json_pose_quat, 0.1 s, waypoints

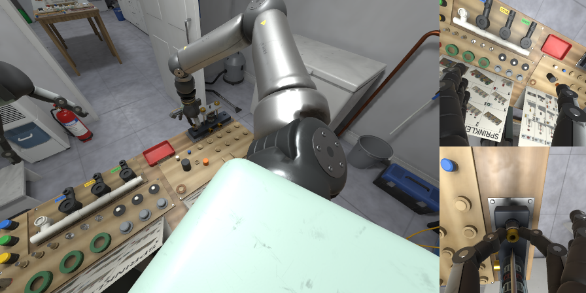R 513 -477 64, 2 -5 -100, 97 -26 3, 14, tips 0 -17 144, 23 85 141, 0 15 146, -23 91 139. L 556 -67 363, 0 0 -100, 0 -100 0, 126, tips 0 76 145, 23 -74 147, 0 -74 147, -23 -74 147. Camera 95 -66 623, 33 -52 -79, -84 -54 0
{"right": {"position": [0.513, -0.477, 0.064], "rotation": [0.027, 0.794, 0.608, -0.007], "gripper": 0.014, "thumb": [0.000, -0.017, 0.144], "index": [0.023, 0.085, 0.141], "middle": [0.000, 0.015, 0.146], "ring": [-0.023, 0.091, 0.139]}, "left": {"position": [0.556, -0.067, 0.363], "rotation": [0.001, -1.000, 0.000, 0.001], "gripper": 0.126, "thumb": [0.000, 0.076, 0.145], "index": [0.023, -0.074, 0.147], "middle": [0.000, -0.074, 0.147], "ring": [-0.023, -0.074, 0.147]}}

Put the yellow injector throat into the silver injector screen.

{"right": {"position": [0.513, -0.477, 0.062], "rotation": [0.026, 0.794, 0.608, -0.008], "gripper": 0.017, "thumb": [0.000, -0.019, 0.144], "index": [0.023, 0.088, 0.140], "middle": [0.000, 0.016, 0.146], "ring": [-0.023, 0.092, 0.137]}, "left": {"position": [0.557, -0.068, 0.362]}}
